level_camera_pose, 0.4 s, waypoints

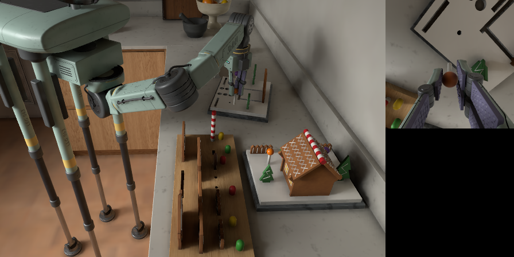R 160 564 1025, 0 100 -1, 89 0 46, 20. Base. Camera 682, 0 59 81, 100 0 0
R540641506500600499589500546020 B500500500

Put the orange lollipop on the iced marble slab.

R538645520500600500582500557017
